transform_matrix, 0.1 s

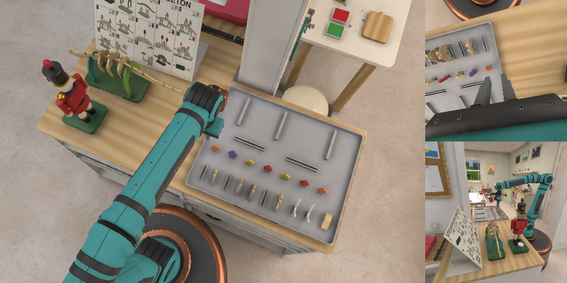R 476 -22 179, 1 1 -100, 0 100 1, 22. Base. Camera 135 -189 1146, 32 13 -94, 39 -92 1
matrix: -1.000 0.000 0.005 0.476 0.000 1.000 0.012 -0.022 -0.005 0.012 -1.000 0.179; gripper: 0.022
base: 0.000 0.000 0.000

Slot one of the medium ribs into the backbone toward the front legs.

matrix: -1.000 -0.001 0.004 0.452 -0.001 1.000 0.003 -0.082 -0.004 0.003 -1.000 0.167
